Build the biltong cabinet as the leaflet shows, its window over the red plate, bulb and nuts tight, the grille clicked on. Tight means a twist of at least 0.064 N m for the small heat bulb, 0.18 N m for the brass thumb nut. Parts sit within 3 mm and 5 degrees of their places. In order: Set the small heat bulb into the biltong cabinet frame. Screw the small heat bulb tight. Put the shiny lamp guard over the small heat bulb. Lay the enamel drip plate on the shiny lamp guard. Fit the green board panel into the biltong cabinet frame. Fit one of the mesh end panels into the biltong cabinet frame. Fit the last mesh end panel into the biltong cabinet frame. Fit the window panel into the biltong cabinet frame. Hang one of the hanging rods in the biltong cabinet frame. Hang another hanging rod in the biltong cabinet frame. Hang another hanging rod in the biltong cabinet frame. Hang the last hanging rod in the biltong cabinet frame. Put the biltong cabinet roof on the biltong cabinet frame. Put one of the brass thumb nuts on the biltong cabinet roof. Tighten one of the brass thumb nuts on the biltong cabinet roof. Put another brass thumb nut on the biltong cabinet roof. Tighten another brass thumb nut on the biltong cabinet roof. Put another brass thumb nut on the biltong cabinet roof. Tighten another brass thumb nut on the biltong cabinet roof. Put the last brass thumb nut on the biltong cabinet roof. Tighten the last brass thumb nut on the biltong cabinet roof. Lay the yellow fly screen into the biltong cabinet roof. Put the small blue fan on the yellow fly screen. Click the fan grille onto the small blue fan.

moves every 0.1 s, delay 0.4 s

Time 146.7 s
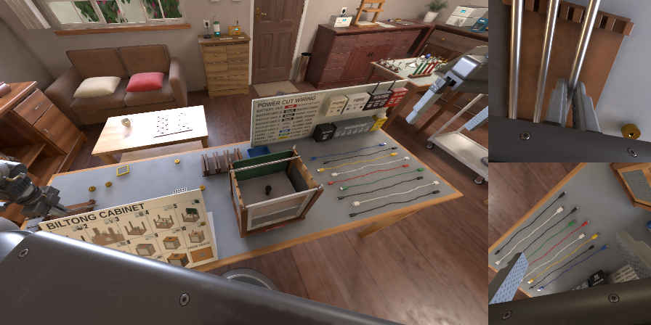C550 R614563324500600500402500521110e623494263 L310672318500600500476500597009e352567283 E512550

L557477518
L558477517
L559476516
L560475514
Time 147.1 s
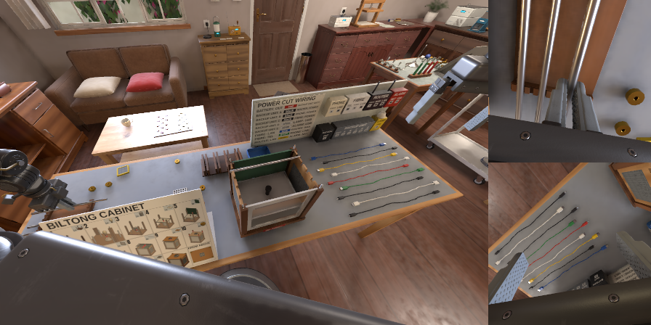C550 R614563324500600500402500521110e623494263 L325665322500600500476500597009e348561276 E512550

L561473513
L560473513
L560473513
Re500500500 L559474511e512491530
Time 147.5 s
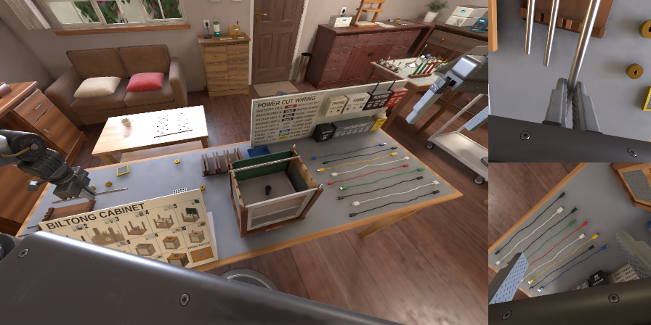C550 R614563324500600500402500521110e623494263 L348655329500600500476500597009e348559275 E512550

L560475510e515487533
L562474510e520480538
L563474509e525471541
L563474510e532461543
